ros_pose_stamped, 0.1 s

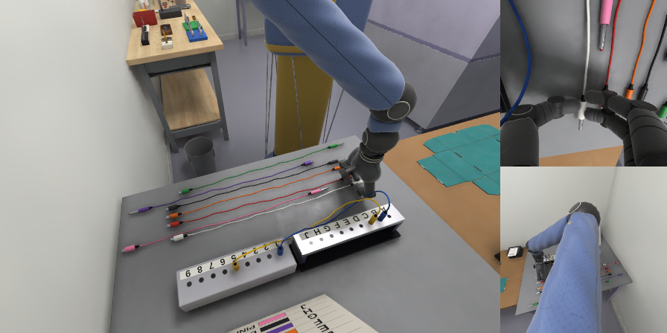R 618 190 23, -22 6 -97, -87 -47 17, 5, tips 0 -16 158, 15 10 160, -15 12 160. Base. Camera 1154 -40 652, -66 -17 -73, -19 98 -5
pose: {position: {x: 0.6175, y: 0.1901, z: 0.0233}, orientation: {x: 0.849, y: -0.515, z: -0.111, w: 0.033}}
gripper: {position: 0.0047}
thumb: {thumb_x: 0.0000, thumb_y: -0.0160, thumb_z: 0.1579}
index: {index_x: 0.0152, index_y: 0.0104, index_z: 0.1596}
middle: {middle_x: -0.0152, middle_y: 0.0120, middle_z: 0.1600}
base: {forward: 0.0000, left: 0.0000, turn_left: 0.000}

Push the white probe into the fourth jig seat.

pose: {position: {x: 0.6228, y: 0.1901, z: 0.0607}, orientation: {x: 0.826, y: -0.551, z: -0.114, w: 0.027}}
gripper: {position: 0.0000}
thumb: {thumb_x: 0.0000, thumb_y: -0.0137, thumb_z: 0.1568}
index: {index_x: 0.0152, index_y: 0.0084, index_z: 0.1587}
middle: {middle_x: -0.0152, middle_y: 0.0089, middle_z: 0.1585}
